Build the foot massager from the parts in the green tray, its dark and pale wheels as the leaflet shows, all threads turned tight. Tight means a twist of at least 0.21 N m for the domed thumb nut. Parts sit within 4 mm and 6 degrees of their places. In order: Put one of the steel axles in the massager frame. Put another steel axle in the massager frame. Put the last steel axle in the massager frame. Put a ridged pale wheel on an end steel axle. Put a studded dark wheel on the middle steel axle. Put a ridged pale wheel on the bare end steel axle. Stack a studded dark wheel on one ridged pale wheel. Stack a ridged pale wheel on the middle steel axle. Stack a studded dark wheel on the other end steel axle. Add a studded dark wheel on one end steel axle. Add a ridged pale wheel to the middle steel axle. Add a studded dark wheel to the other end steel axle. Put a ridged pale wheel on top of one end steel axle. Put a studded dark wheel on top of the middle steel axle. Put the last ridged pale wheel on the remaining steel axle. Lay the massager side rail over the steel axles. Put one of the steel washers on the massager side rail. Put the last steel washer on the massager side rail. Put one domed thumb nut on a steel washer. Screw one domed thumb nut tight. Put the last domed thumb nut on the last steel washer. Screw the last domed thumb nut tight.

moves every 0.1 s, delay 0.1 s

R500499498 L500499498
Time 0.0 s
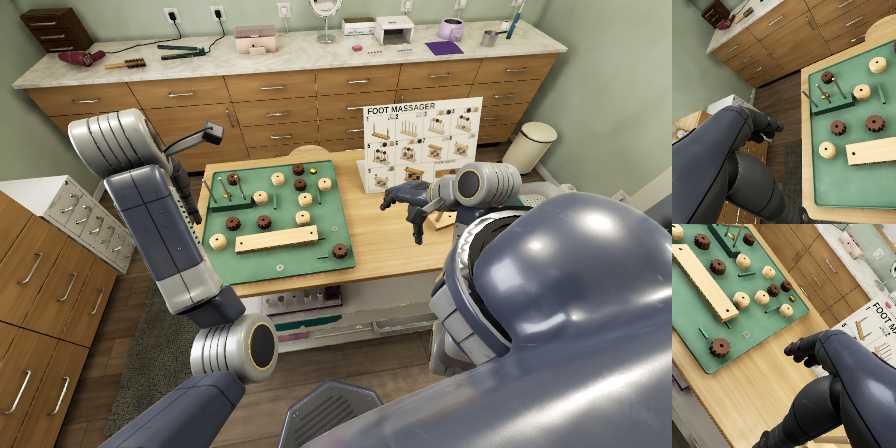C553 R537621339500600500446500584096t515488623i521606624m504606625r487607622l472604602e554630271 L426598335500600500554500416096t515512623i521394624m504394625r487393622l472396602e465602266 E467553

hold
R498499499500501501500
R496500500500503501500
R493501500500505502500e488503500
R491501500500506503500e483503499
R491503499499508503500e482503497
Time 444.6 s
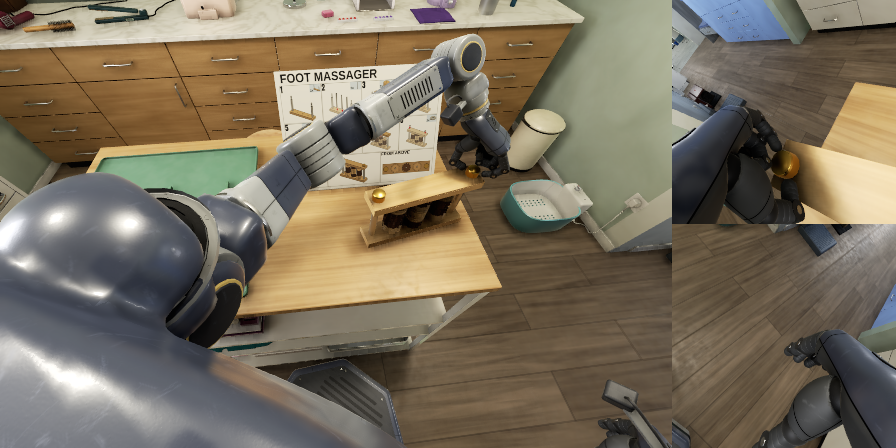C555 R602637233481598492591521536096t515488623i521606624m504606625r487607622l472604602e533628202 L575606354499600500407499537019t517477607i517429608m506457573r490460565l478461557e489576334 E533556

L499499499500454500500
L499499498500453500500e486507501
L499499498500452500500l501500501
L498499498500451500500
L499500498500451500500
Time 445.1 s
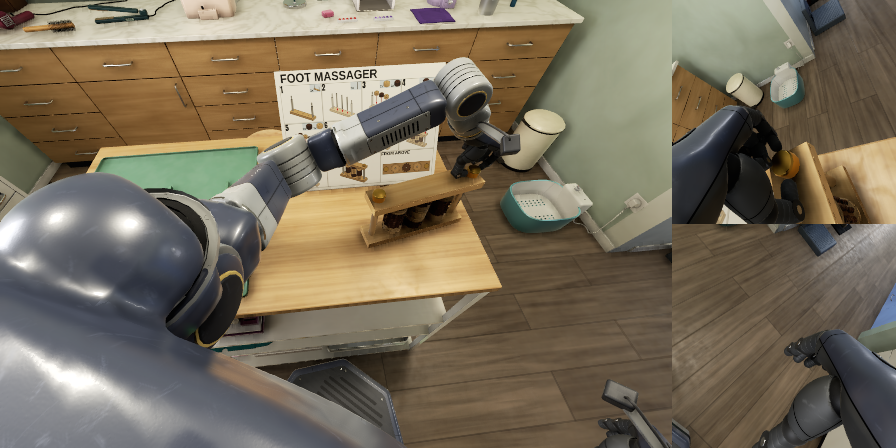C555 R602637233481598492591521536096t515488623i521606624m504606625r487607622l472604602e533628202 L574606354499600500413499451019t517477607i517429608m506457574r490460566l479461559e479583334 E533556

L499500498500450500500e527493494
L499499498500450500500
L499499498500450501500
L499499498500451501500e545486483
L499500498500460501500
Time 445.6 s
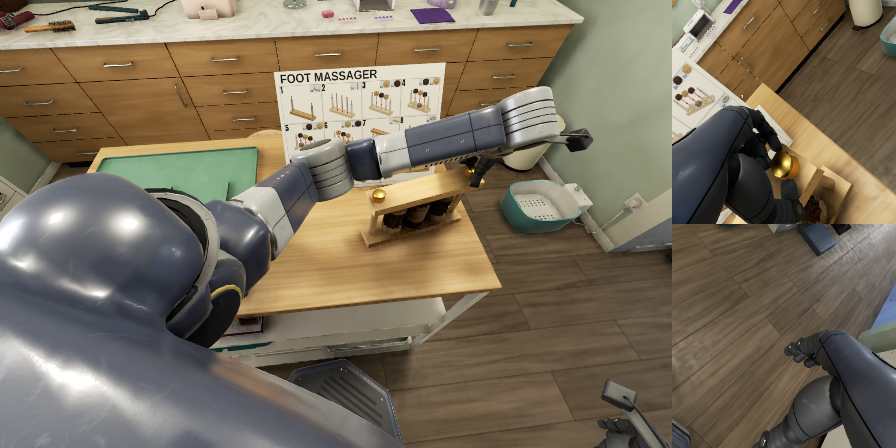C555 R602638233481598492591521536096t515488623i521606624m504606625r487607622l472604602e533628202 L574606353501600499489500401019t517477607i517429608m506457574r490460566l479461559e494581330 E533556

L499499498500472501500
L498499498500485501500
L498500499500495501500
L498500499
hold
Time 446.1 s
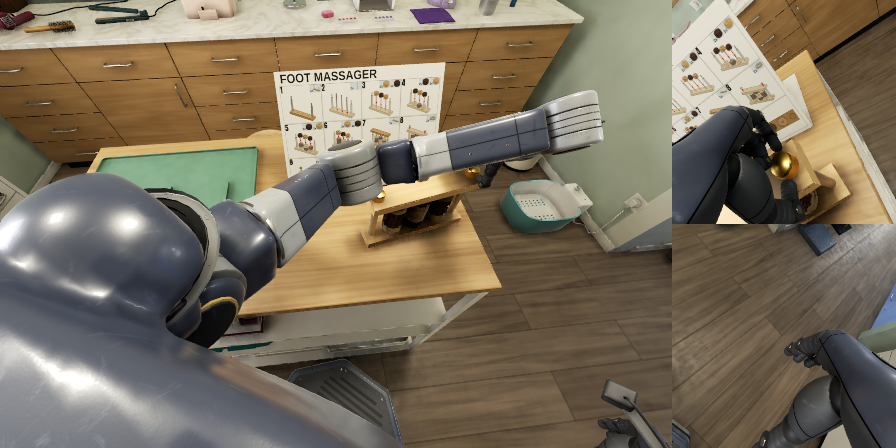C555 R602638233481598492591521536096t515488623i521606624m504606625r487607622l472604602e533628202 L574606353500600500526500403019t517477607i517429608m506457574r490460566l479461559e505577324 E533556

Lt500497500i500503500
Lt501495500i501505500
hold
Li500505500
Lt500499500i500505500
Lt499501499i500502499
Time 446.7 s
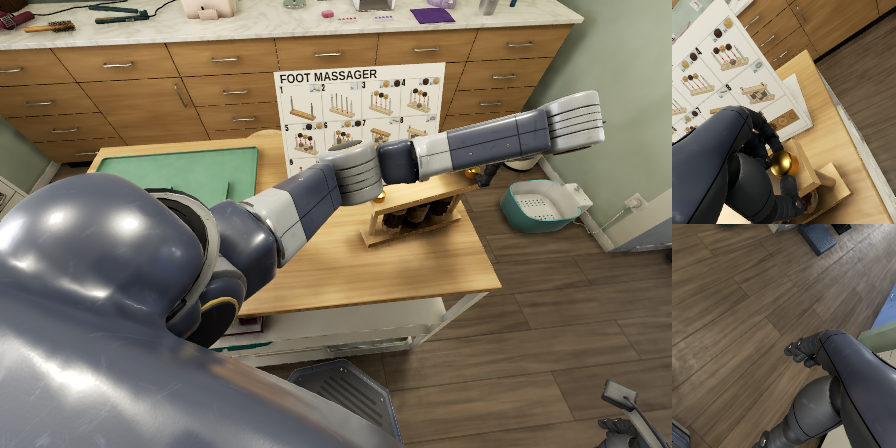C555 R602638233481598492591521536096t515488623i521606624m504606625r487607622l472604602e533628202 L574606353500600500525500403013t517473607i518433608m506457574r490460566l479461559e505576324 E533556

Lt500498498i501504497m500500498r500500497l500500498
Lt500495498i501505497m500500497
L499499499500501500500m500500497r500500497l501500497
L499499499500507500500t500494498i501507498m500500497r500500497l501499497
L499499500500515499500i501508498m500500497r500500497
L499499500500525499500t500494498m500500497r500500497l500500498e478505513
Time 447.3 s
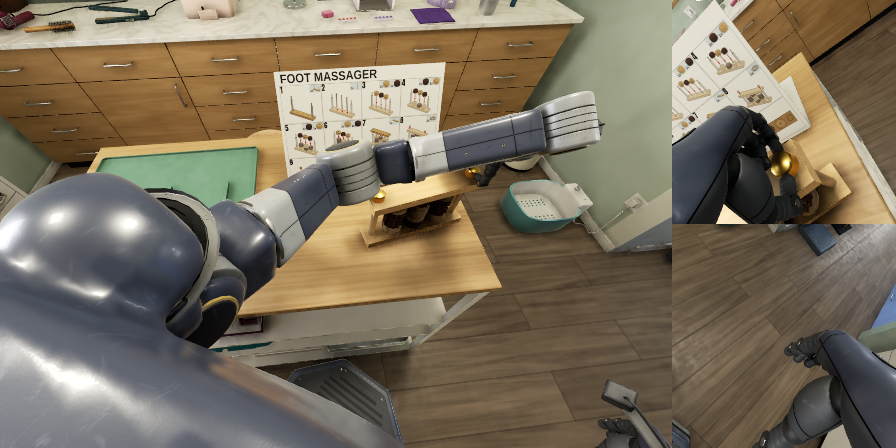C555 R602638233481598492591521536096t515488623i521606624m504606625r487607622l472604602e533628202 L574606353499600500518500402011t517472606i517435607m506457570r490460562l479460556e504577325 E533556

L499499500500533500500m500500497r500500497l500500498
L500499500500537500500t500495498i501507497m500500497l500500498
L500499500499537500500t500497499i501504498m500500497r500499497l500499498
L500499500499537499500e471506510
L500499500500537499500m500499498l500499499
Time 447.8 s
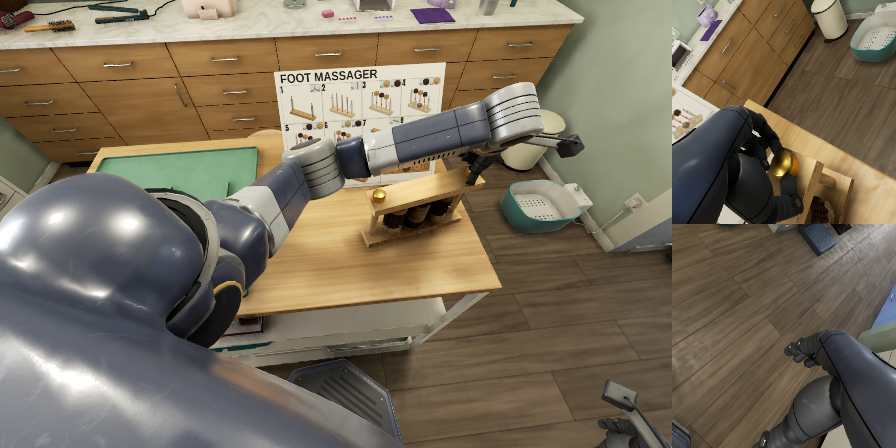C555 R602638233481598492591521536096t515488623i521606624m504606625r487607622l472604602e533628202 L574606353499600499455499411011t518472607i517435608m506457565r490459558l479460553e490581331 E533556

L500499500500532500500r499498499
L500499500500525500500
L499499499500514499500
L499499499
Li501505498
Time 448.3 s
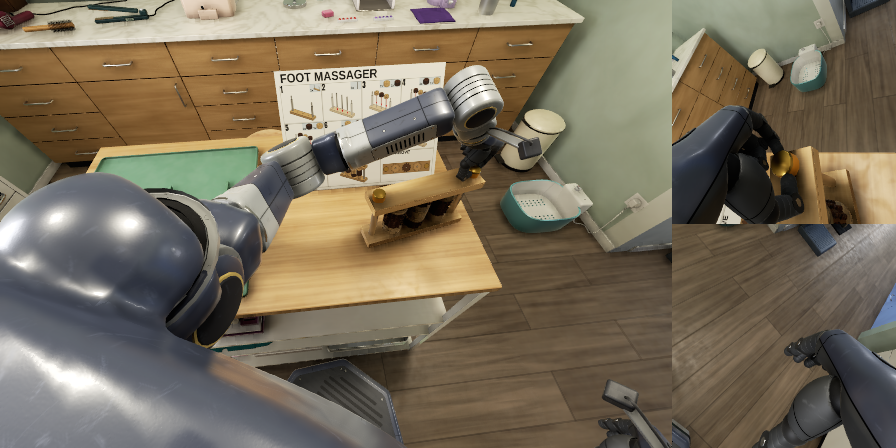C555 R602637233481598492591521536096t515488623i521606624m504606625r487607622l472604602e533629202 L574606353500600500420500440012t518472607i518435608m506456564r490458557l478459552e480583334 E533556

Lt499496498i501506498
Lt499494497i501508497
Lt499488495i502513494m500500501
L499499499500501500500t501482491i504519489
L499498499500507500500m500499500
L499498499500513500500t501480491i504520489m500499499l500499499
L500498499500520500500r500499499
L500498499500526500500m500500499e497496502
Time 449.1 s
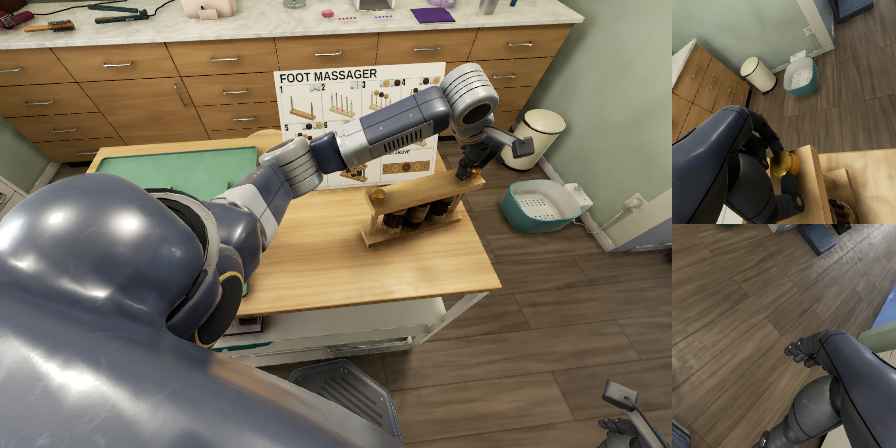C555 R602637233481598492591521536096t515488623i521606624m504606625r487607622l472604602e533628202 L574606353500600500415500448011t519472607i518436608m506455564r490457557l478459552e479584334 E533556

L500499499500528500500
L500499499500528500500
L500499498500530500500
L500499498500531500500
L499499498500528500500
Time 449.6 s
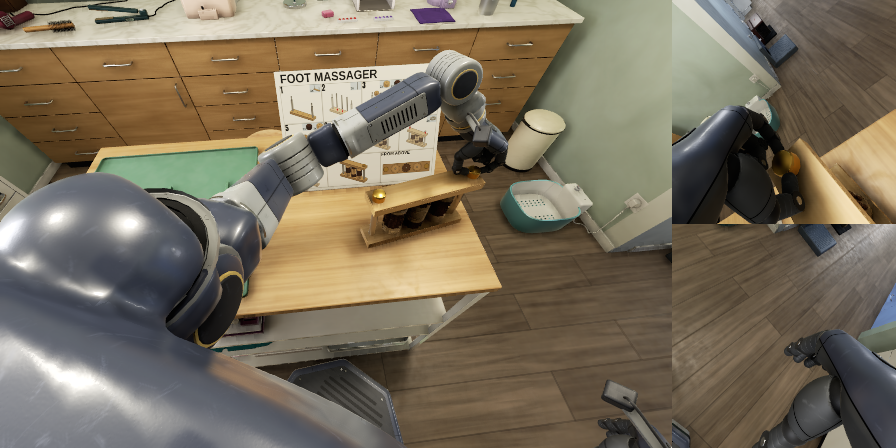C555 R602638233481598492591521536096t515488623i521606624m504606625r487607622l472604602e533628202 L575606353500600500400500498011t520471607i518435608m506455563r490457556l478458551e480582334 E533556

L499499498500525500500
L499499499500522500500
L499499499500519500500
L499499498501517500500t497481490i504520488
L498499498501515500500
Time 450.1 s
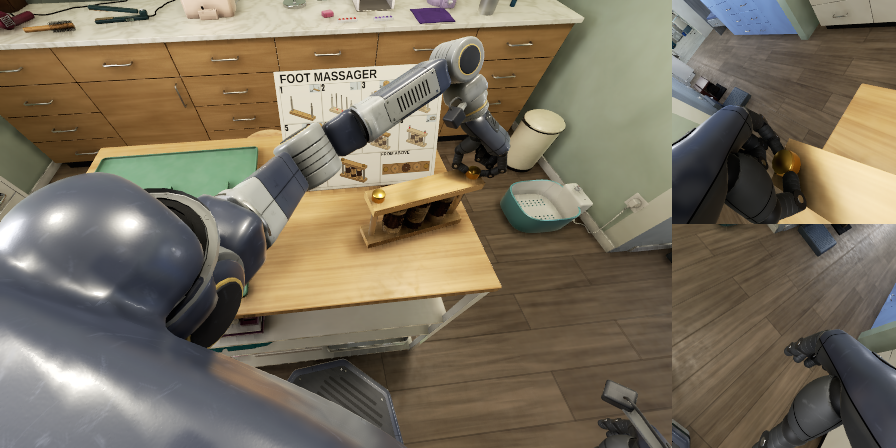C555 R602638233481598492591521536096t515488623i521606624m504606625r487607622l472604602e533628202 L575606353500600499409500542011t521471607i517435609m506455563r490457556l478458551e488577334 E533556

L498499499500509500500
hold
hold
Lt498485493i504517490
Lt498494497i501507497
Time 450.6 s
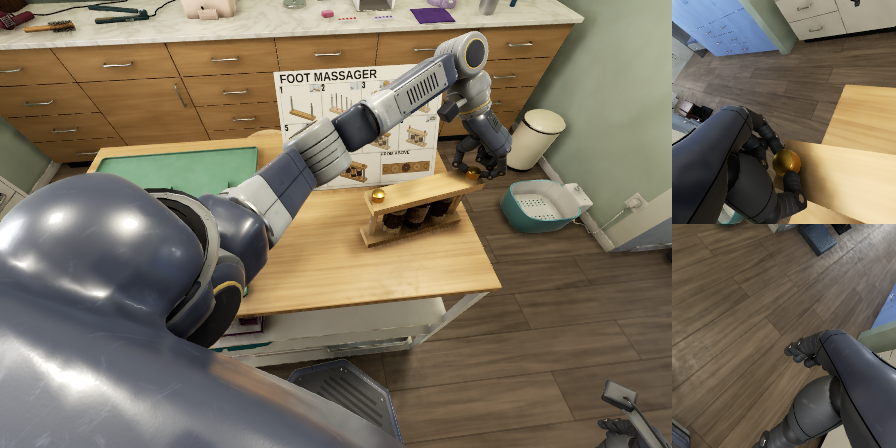C555 R602638233481598492591521536096t515488623i521606624m504606625r487607622l472604602e533628202 L575606353500600500415500553011t522471607i517435609m506455563r490457556l478458551e491574333 E533556

L498499499500502500500t499501500i499500500
Lt499502500i498498500
Lt499503500i499497500
Lt499505501i499496499
Lt497505500i499495499m500501504r500500503l500500502
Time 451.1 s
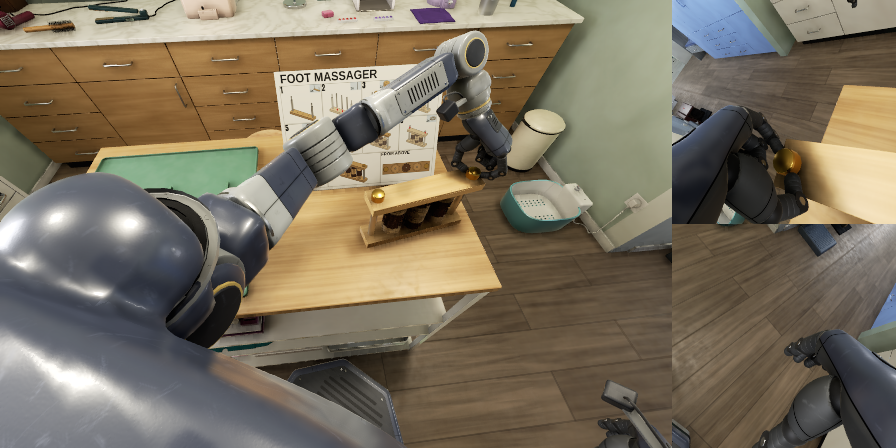C555 R602638233481598492591521536096t515488623i521606624m504606625r487607622l472604602e533628202 L575606353500600500416500555015t522474607i517432609m506455563r490457556l478458551e492574333 E533556

Lt496503499m500502507r500502506l501502505
Li500498499m500502508r500501504l501503505
Lt498500499i500500499m500500506r500502505l501502505
Lt499500500m500499504r500502503l500500503
Lt499500500i500501500r500502503l500500502
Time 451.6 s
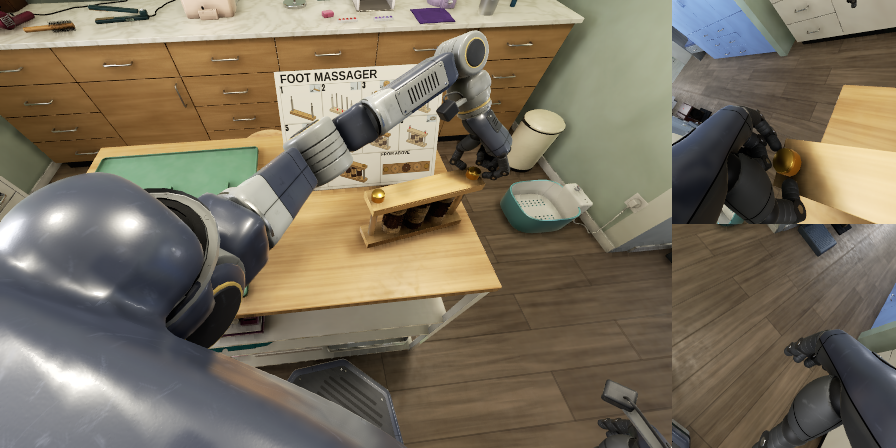C555 R602638233481598492591521536096t515488623i521606624m504606625r487607622l472604602e533628202 L575606353500600500416500555020t518478606i517428608m506457572r490459562l479461557e492574333 E533556

Lm500500502r500500502l500500502
Lr500500502
hold
L499499499i500499500
L499495499
L498489499t500502500i500498500
L497480500500498500500e498488504
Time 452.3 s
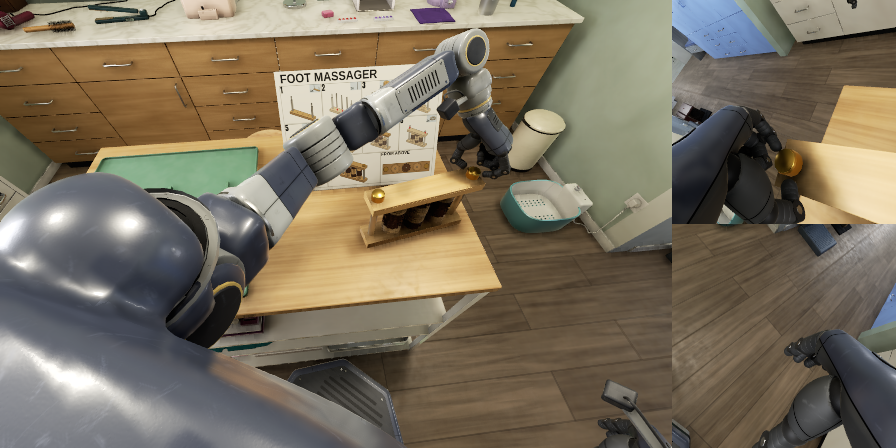C555 R602638233481598492591521536096t515488623i521606624m504606625r487607622l472604602e533628202 L575604353500600500416500555020t517478606i517428608m506456574r490460566l478461559e492574333 E533556

L494473501500496500500t499503500i499498500
L482472502500492500500
L470476505500487500500t499502500i499497500
L464480508500485500500t500502500i500498500
L462482507500484500500t500503501i500497500
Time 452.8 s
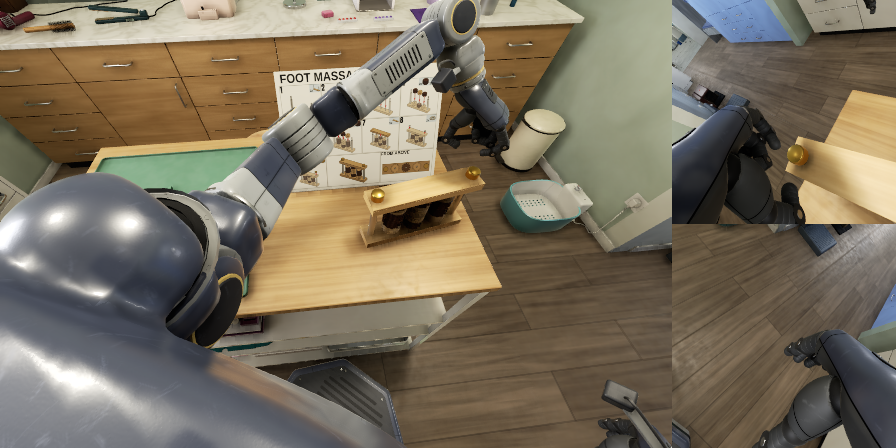C555 R602638233481598492591521536096t515488623i521606624m504606625r487607622l472604602e533628202 L566591356500600500409500541025t516481606i516425608m506456574r490460566l478461559e483571337 E533556

L462482507500484500500t500503500e464505505
L463483507500485500500t499503501i499497501e466501504
L466484507500486500500e471500502
L470486506499487501500e476501500
L478490504499491501500t500501501e484499500
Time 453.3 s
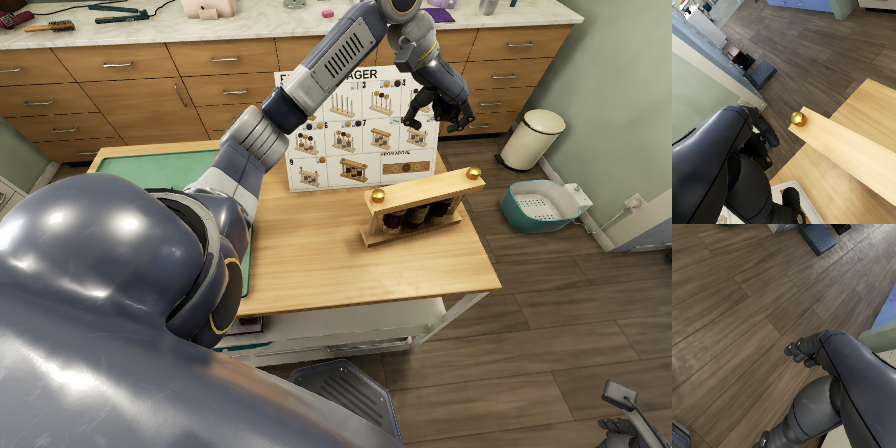C555 R602638233481598492591521536096t515488623i521606624m504606625r487607622l472604602e533629202 L546582360500600500401500512031t515485608i516421609m506456574r490460566l478461559e464574339 E533556

L487494502500495500500
L494497500
hold
hold
hold
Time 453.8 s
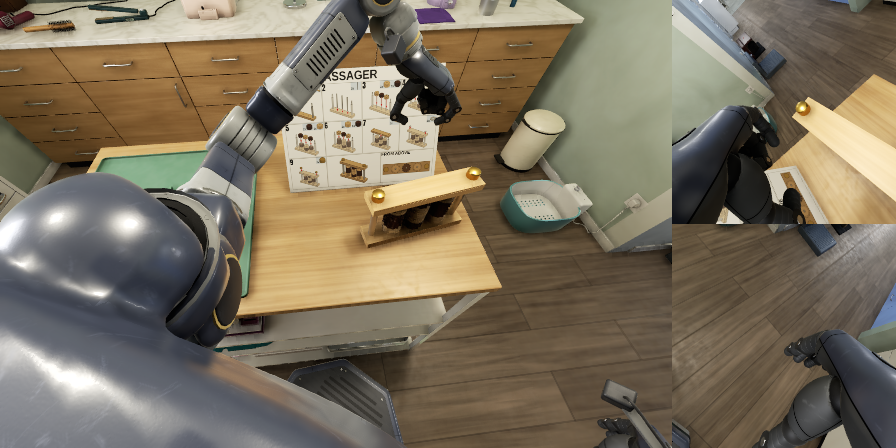C555 R602638233481598492591521536096t515488623i521606624m504606625r487607622l472604602e533628202 L541580361500600500400500505032t515486608i516421609m506456574r490460566l478461559e459574339 E533556

hold
hold
hold
hold
hold
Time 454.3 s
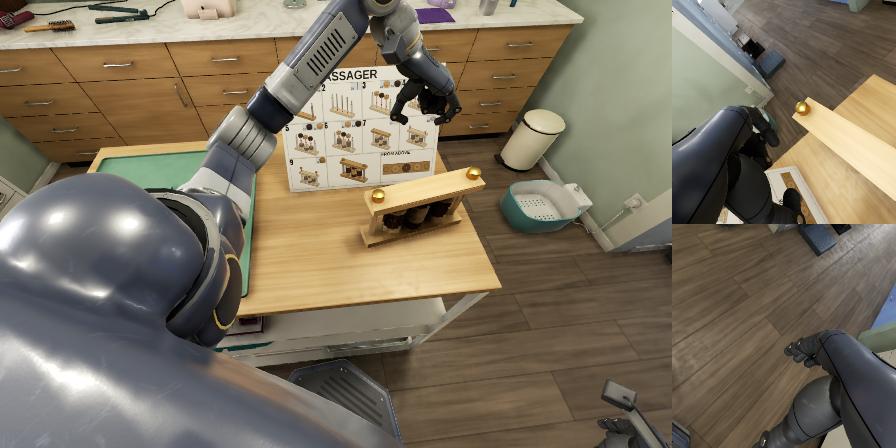C555 R602638233481598492591521536096t515488623i521606624m504606625r487607622l472604602e533628202 L541580361500600500400500506032t515486608i516421609m506456574r490460566l478461559e459574339 E533556

done
